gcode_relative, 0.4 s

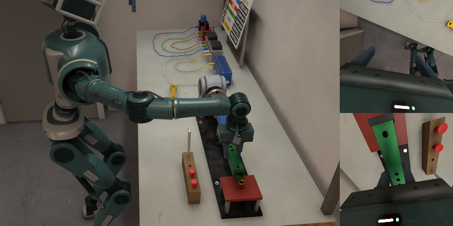R 517 -555 149, 1 2 -100, -99 15 -1, 32. L 334 471 346, 0 0 -100, 0 -100 0, 110. Base. Camera 107 -1349 943, 19 79 -58, 97 -23 0

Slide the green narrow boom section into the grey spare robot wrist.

T1 G91 G1 X12.0 Y18.2 Z-2.4 A0.0 B0.0 C0.0 S21.3
